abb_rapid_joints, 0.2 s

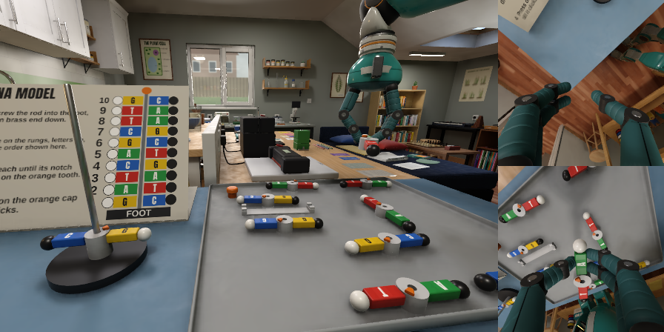R joints 103 87 -87 83 -69 89 -27, 491 -422 163, -9 9 -99, -71 -70 0, 11, tips 0 -14 145, 12 14 146, -12 14 146. L joints 109 85 -66 97 -72 106 -115, 464 333 291, 0 1 -100, -91 -42 0, 30, tips 0 24 145, 12 -23 147, -12 -23 147. Torso joints 448. Base. Head -24 15. Camera 191 -38 218, 88 -39 -26, -40 -91 0
T_ROB_R: MoveAbsJ [103.0,87.2,-86.8,83.4,-68.9,88.8,-27.3], vmax, fine, tool0;
T_ROB_R: g_MoveTo 10.9;
T_ROB_R: Set_thumb [0.0,-14.2,144.6];
T_ROB_R: Set_index [11.5,13.6,146.2];
T_ROB_R: Set_middle [-11.5,13.9,146.3];
T_ROB_L: MoveAbsJ [108.5,84.8,-66.2,96.6,-71.8,106.1,-115.2], vmax, fine, tool0;
T_ROB_L: g_MoveTo 29.5;
T_ROB_L: Set_thumb [0.0,23.9,145.3];
T_ROB_L: Set_index [11.5,-22.7,146.7];
T_ROB_L: Set_middle [-11.5,-22.7,146.8];
Set_torso [447.6];
Set_base [0.0,0.0,0.0];
Set_head [-23.8,15.0];

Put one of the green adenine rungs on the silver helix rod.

T_ROB_R: MoveAbsJ [107.8,83.7,-85.7,87.9,-67.3,90.1,-12.8], vmax, fine, tool0;
T_ROB_R: g_MoveTo 0.0;
T_ROB_R: Set_thumb [0.0,9.2,132.4];
T_ROB_R: Set_index [11.5,-5.2,137.6];
T_ROB_R: Set_middle [-11.5,-4.9,137.6];
T_ROB_L: g_MoveTo 29.9;
T_ROB_L: Set_thumb [0.0,24.0,145.3];
T_ROB_L: Set_index [11.5,-23.3,146.7];
T_ROB_L: Set_middle [-11.5,-22.8,146.8];
Set_base [-0.1,-0.1,0.0];
